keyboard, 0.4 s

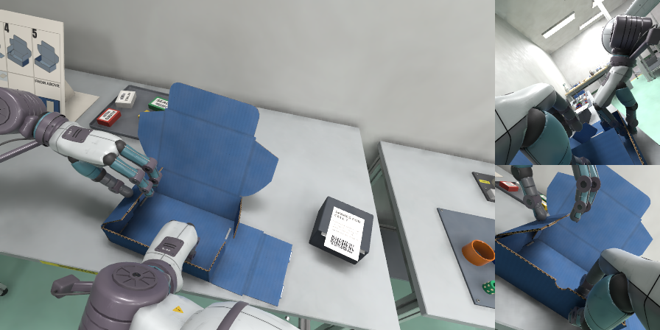R -76 554 213, 3 99 10, 30 -11 95, 0, tips 21 46 153, 30 63 155, 5 63 154. L -171 458 322, 54 83 -10, -82 55 16, 45, tips 21 -24 154, 30 -90 155, 6 -91 154. Base. Camera 599, 9 74 67, 99 -13 0

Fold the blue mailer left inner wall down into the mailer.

R> thumb 0 -4 2 index 0 2 1 middle 0 1 1 L> d10 f9 s2 e1 x5 thumb 1 -2 -1
